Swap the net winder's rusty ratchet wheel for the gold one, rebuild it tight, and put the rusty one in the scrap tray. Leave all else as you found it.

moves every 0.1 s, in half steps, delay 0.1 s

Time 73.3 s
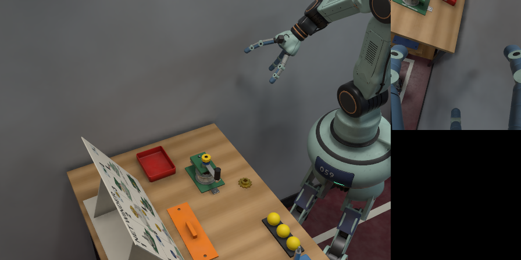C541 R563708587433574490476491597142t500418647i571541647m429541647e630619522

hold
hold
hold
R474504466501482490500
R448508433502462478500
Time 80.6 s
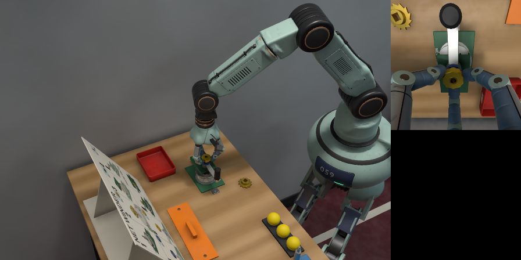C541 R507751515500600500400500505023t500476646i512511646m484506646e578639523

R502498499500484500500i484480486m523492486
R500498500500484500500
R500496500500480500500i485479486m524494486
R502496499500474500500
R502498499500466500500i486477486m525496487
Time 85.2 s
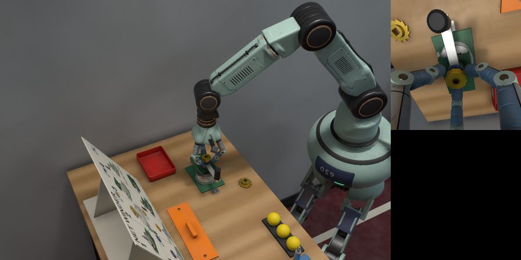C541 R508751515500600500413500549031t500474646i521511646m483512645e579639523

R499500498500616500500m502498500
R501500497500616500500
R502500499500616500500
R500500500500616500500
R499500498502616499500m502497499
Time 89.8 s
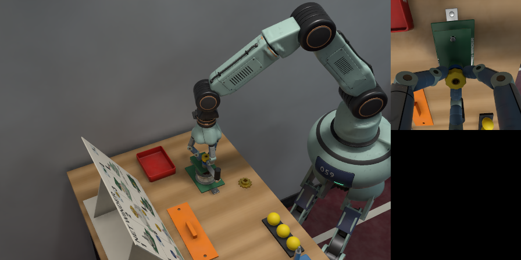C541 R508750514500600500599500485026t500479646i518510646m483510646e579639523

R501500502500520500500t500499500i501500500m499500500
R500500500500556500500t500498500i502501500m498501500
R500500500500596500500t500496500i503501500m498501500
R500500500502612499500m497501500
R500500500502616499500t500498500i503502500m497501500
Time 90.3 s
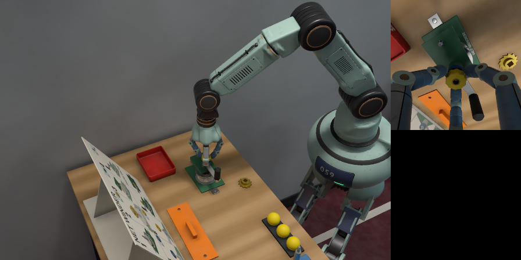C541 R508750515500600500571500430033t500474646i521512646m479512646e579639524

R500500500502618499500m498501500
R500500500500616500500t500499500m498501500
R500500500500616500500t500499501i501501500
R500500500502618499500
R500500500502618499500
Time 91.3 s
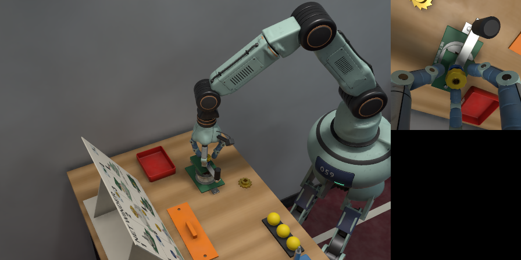C541 R508750515500600500401500484039t500473647i524514646m476513646e579638523

R500500500500618500500
R500500500500616500500
R500500500500618500500
R500500500500616500500
R500500500500618500500
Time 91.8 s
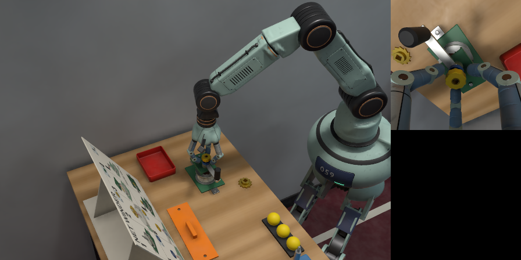C541 R508750515500600500442500581039t500473647i524514646m476513646e579639523

R500500500500616500500
R500500500502618499500
R500500500502620499500
R500500500500616500500
R500500500500616500500t500505500i496498500m504498500
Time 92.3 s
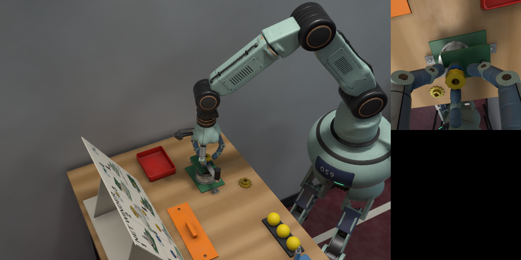C541 R508750515500600500545500589039t500473647i524514646m476513646e579639524

R500500500502616499500
R500500500502606499500t500505500i496498500m504498500
R500500500500570500500t500505500i496497500m504498500
R500500500500522500500t500505500i496497500m504498500
R500500500500460500500t500501500i496498500m501499500
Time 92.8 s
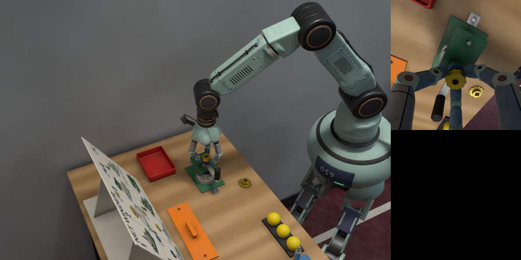C541 R508750515500600500593500536027t500479647i518511647m481511647e579639524

R500500500500412500500t500503499i498499499m502498499
R502500499500394500500t500507496i493495496m508496496
R502502499498390501500t500512495i489492494m514494494
R500500500498388501500t500513494i487491493m515493493
R501500502500388500500t500512495m513493494
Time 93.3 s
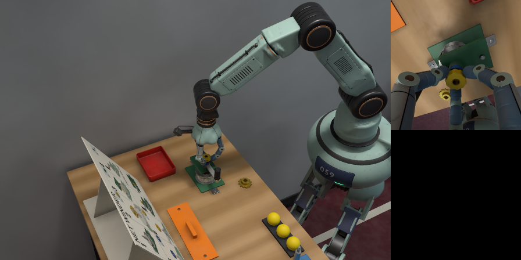C541 R508750515500600500527500596024t500480647i517510646m482510646e579639523

R501500502500390500500
R500500500498390501500
R500500500498390501500
R501500502500390500500
R500500500500390500500
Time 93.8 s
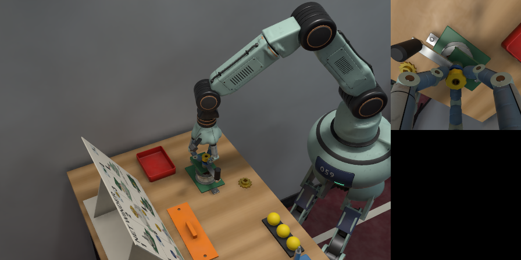C541 R508750515500600500431500572024t500480647i517510646m483510646e579638523

R500500500500390500500
R501500502498388501500
R500500500498388501500
R498498501500390500500
R498498501500390500500
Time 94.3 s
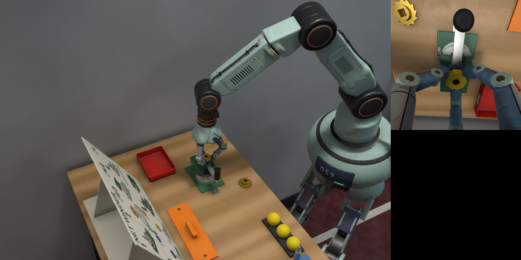C541 R508750515500600500402500478024t500480647i517510646m483510646e579638523

R500500500500388500500
R500500500500388500500
R500500500500388500500
R500500500500392500500
R500500500500392500500
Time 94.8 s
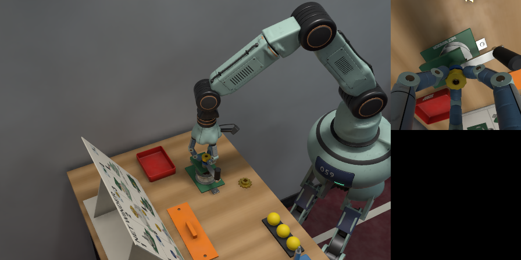C541 R508750515500600500470500405024t500481647i517510646m482510646e579638523

R500500500498390501500
R500500500498388501500
R500500500500390500500
R500500500500390500500
R500500500500388500500i488490493m513494494
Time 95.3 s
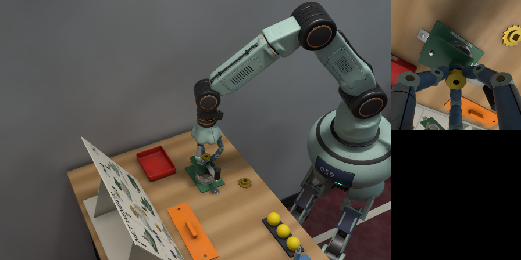C541 R508750515500600500566500425024t500481647i517510646m482510646e579638524

R500500500500388500500
R500500500500396500500
R500500500498436501500
hold
R500500500500496500500t500510496i489492494m511494495
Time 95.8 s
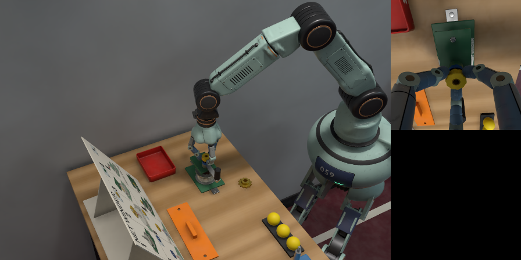C541 R508750515500600500599500486024t500481647i517510646m483511646e579638524

Rt500508497i491494496m509495496
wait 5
R500502500
hold
hold
R500502500500502500500t500507497i492495496m507496497
R500502500500504500500t500502499i497498499m502499499
R500500500500508500500t500499500i501501500m499501500
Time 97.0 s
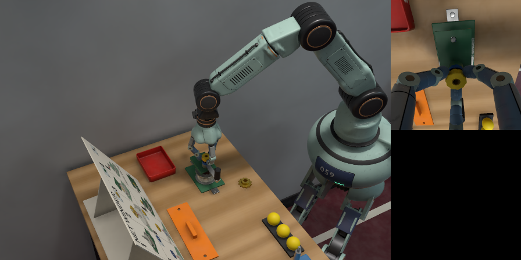C541 R508750515500600500599500485025t500480647i518510646m483511646e579639523

R500502500500520500500t500499500
R500502500500558500500t500497500i502501500m498501500
R500500500500596500500t500495500i504502500m496502500
R500500500502614499500t500493500i505504500m494502500
R500500500502618499500t500496500i503503500m496501500
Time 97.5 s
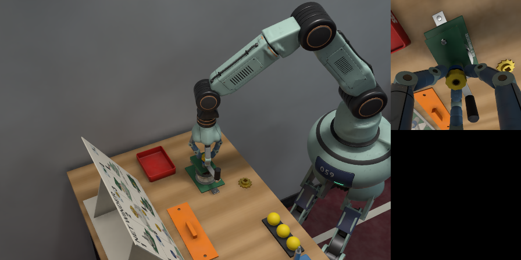C541 R508750515500600500578500437033t500475647i521512647m479513646e579639523

R500500500500616500500
R500500500500616500500
R500500500500618500500
R500500500502616499500
R500500500501616497500
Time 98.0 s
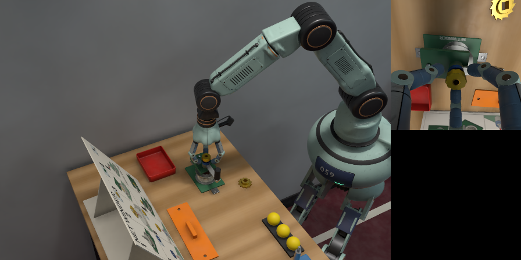C541 R508750515499600500479500402039t500472647i524514647m476514646e579638523

R500500500500616500500
R498500501500620500500
R500500500500618500500
R500500500500618500500
R500500500500616500500
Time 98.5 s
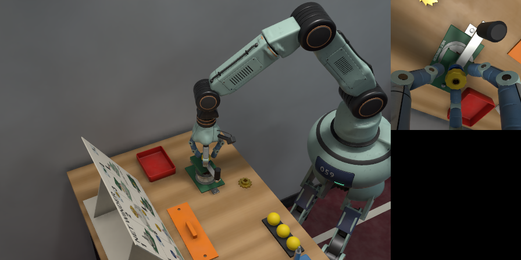C541 R508750515500600500403500474039t500472647i524514647m476514646e579639523

R500500500502616499500
R500500500502618499500
R500500500500620500500
R500500500500618500500
R500500500500616500500
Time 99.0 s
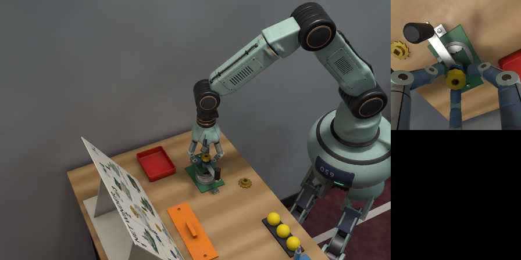C541 R508750515500600500434500575039t500472647i524514647m476514646e579639523

R500500500500616500500
R500500500502616499500
R500500500502618499500
R500500500500618500500
R500500500500618500500t500506500i496497500m504498500
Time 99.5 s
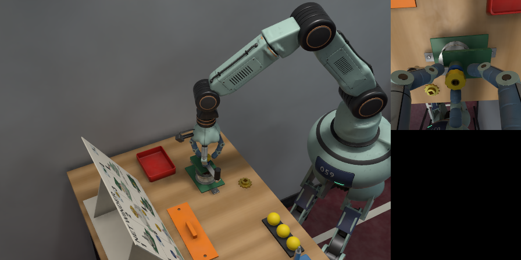C541 R508750515500600500536500593039t500472647i524514647m476514646e579639524

R500500500502616499500
R500500500502608499500t500506500i496497500m504498500
R500500500500568500500t500506500i495497500m504498500
R500500500500520500500t500506500i495497500m504498500
R500500500500460500500t500501499i495497500m504498500
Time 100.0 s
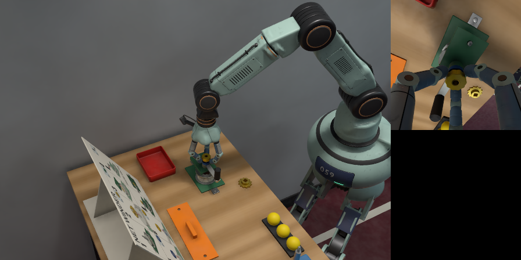C541 R508750515500600500593500536027t500480647i519511647m481511647e579639524

R502500499500414500500t500504498i496498498m504497498
R502500499500394500500t500509496i491494495m509495496
R500500500498388501500t500513494i487491492m514493493
R500500500498390501500t500513494
R501500502500390500500
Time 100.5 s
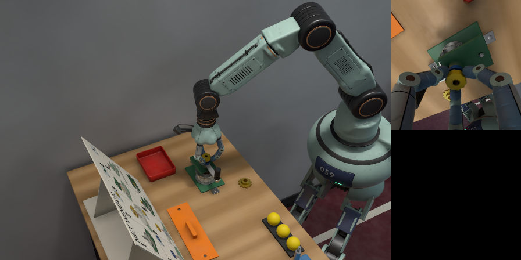C541 R508750515500600500536500593024t500481647i517510647m482510646e579639523

R501500502500390500500
R501498502498392501500
R501498502498390501500
R501500502500390500500
R499500503500390500500
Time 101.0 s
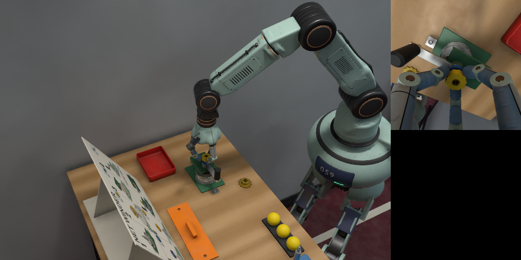C541 R508750514500600500439500579024t500481647i517510647m482510646e579639523

R499498503498388501500
R498498501498388501500
R498500501500390500500
R498498501500390500500
R498498501500390500500
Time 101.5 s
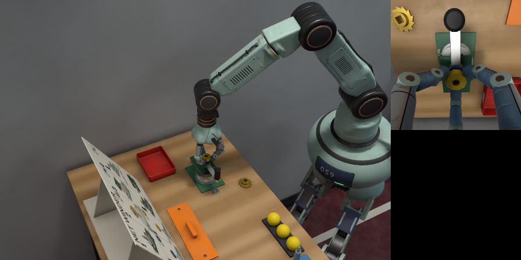C541 R508750515500600500401500487024t500481647i517510647m482510646e579639523

R498500501498390501500
R498500501498388501500
R498498501500388500500
R498498501500390500500
R500500500498388501500
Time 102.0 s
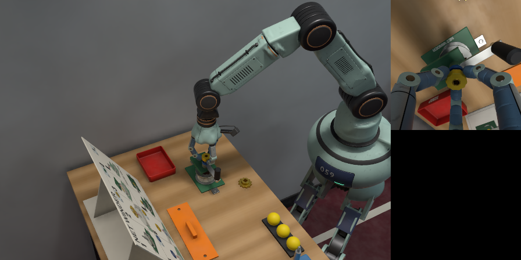C541 R508750515500600500460500408024t500481647i518510647m483510646e579639523

R500500500498390501500
R500498500500390500500
R499498498500390500500
R500500500498390501500
R500498500498390501500
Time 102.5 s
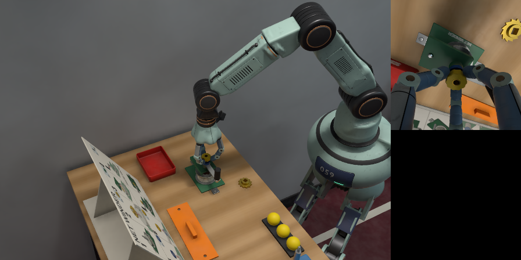C541 R508750515500600500558500419024t500481647i518510647m483510646e579639524

R500498500500390500500
R500500500500396500500
R500498500498436501500
R500498500498478501500
R500500500500496500500
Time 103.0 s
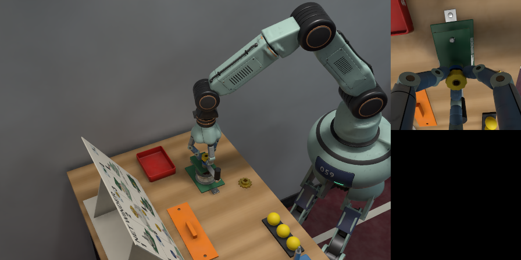C541 R508750515500600500599500486024t500481647i517510647m482510646e579639524

Rt500511495i487490492
Rt500508497i490493495m510494496
R500498500500502500500t500503499i496498499m503498499
R500498500500504500500t500499500i501501500m499501500
R500500500500510500500t500497500i503502500m497502500
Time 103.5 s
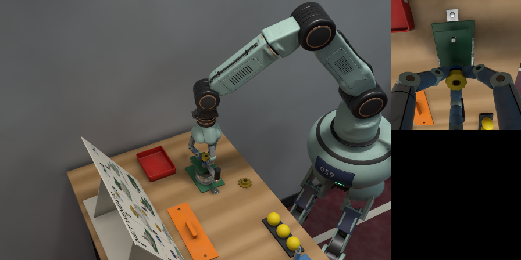C541 R508750515500600500599500485025t500480647i518510647m482511647e579639524

R500500500500520500500t500500499i500500499m500500499
R502500499500556500500t500499500i501501500m499500500
R502500499502594499500t500494500i504502500m496502500
R500500500502612499500t500493500
R500500500502616499500
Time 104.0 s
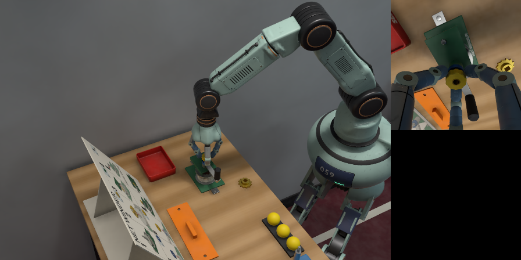C541 R508750515500600500578500438034t500475647i521512647m478513646e579639523

R500500500500618500500t500499500i502501500
R500500500500618500500
R500500500502616499500
R500500500502618499500
R500500500500618500500
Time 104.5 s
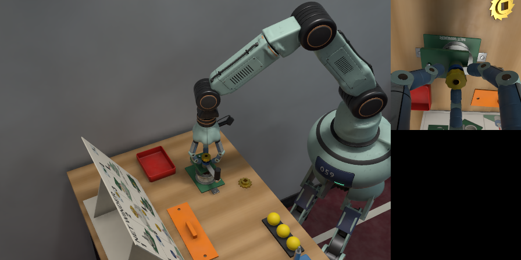C541 R508750515500600500480500402039t500473647i524514647m476514647e579638523

R500500500500618500500
R500500500502616499500
R500500500502616499500
R500500500500618500500
R500500500500618500500
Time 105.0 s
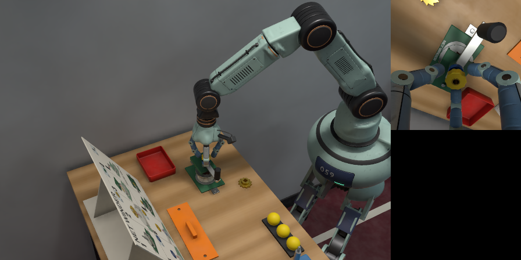C541 R508750515500600500403500474039t500473647i524514647m476514647e579638523

R500500500500616500500
R500500500500616500500
R500500500500616500500
R500500500500618500500
R500500500502616499500
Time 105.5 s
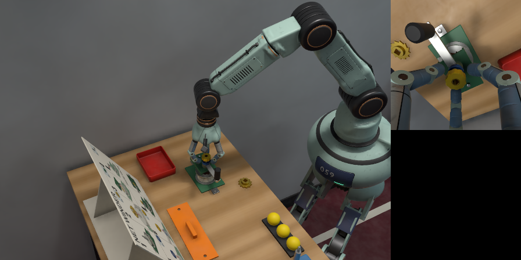C541 R508750515500600500433500574039t500473647i524514647m476514647e579638523

R500500500502616499500
R500500500500616500500
R500500500500616500500
R500500500500616500500
R500500500502618499500t500505500i495497500m504497500
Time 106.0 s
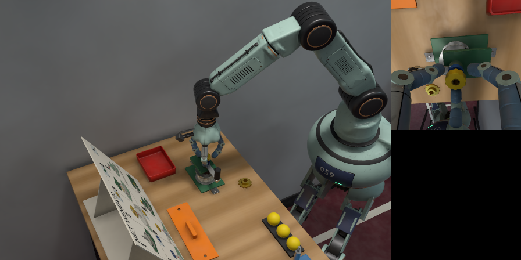C541 R508750515500600500535500594039t500473647i524514647m476514647e579638524

R500500500502618499500
R500500500500606500500t500505500m504497500
R500500500500568500500t500505500i495497500m504498500
R500500500500520500500t500505500i495497500m504498500
R500500500500460500500t500501500i495497500m502499500
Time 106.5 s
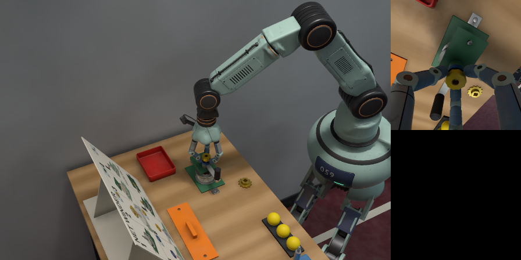C541 R508750515500600500593500536027t500479647i519510647m481511647e579638524

R500500500500414500500t500504498i495497497m505497498
R500502500500392500500t500508496i490494494m510494495
R500502500500390500500t500512494i486491492m515492492
R500500500498388501500i487491493
R500500500498390501500t500511495m514494493
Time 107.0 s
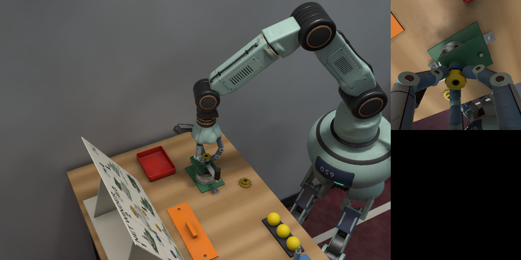C541 R508750515500600500536500593024t500480646i517510646m482510646e579639523

R501500502500390500500
R500500500500390500500
R500500500498390501500
R501498502498390501500
R501498502500390500500
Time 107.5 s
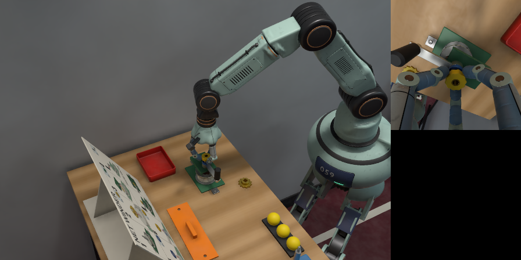C541 R508750515500600500439500579024t500480646i517510646m482510646e579638524

R500500500500388500500
R500500500500390500500
R498498501500390500500
R498498501500390500500
R498500501498390501500
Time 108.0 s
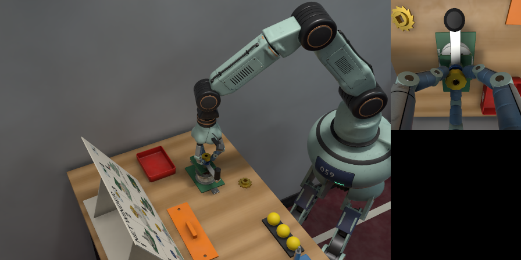C541 R508750515500600500401500488024t500480646i517509647m483510646e579638523

R500500500498388501500
R500498500500388500500
R498500501500390500500
R498500501500392500500m512493494
R500498500500390500500
